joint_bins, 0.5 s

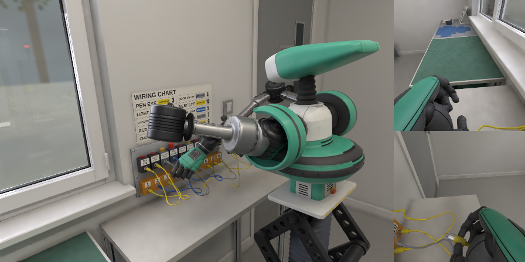R joints 110 14 -117 107 -92 102 35, 425 -89 204, 53 -9 -84, -39 -91 -15, 3, tips 18 33 106, 18 58 108, 6 45 63, -10 43 56, -22 42 51. L joints 130 63 -136 144 -117 110 11, 354 314 249, 51 14 -85, 27 -96 0, 14, tips 17 -26 106, 18 -68 108, 7 -44 75, -10 -40 66, -22 -39 59. Torso joints 321. Base. Camera -371 810 666, 74 -61 -27, -65 -76 -5

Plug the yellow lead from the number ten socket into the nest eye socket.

127 122 133 120 104 117 91 0 128 128 128 128 128 128 128 128 128 128 128 128 128 128 128 127 127 127 127 127 127 129 37 128 128 128 128 128 128 128 128 128 128 128 128 128 128 128 129 128 128 128
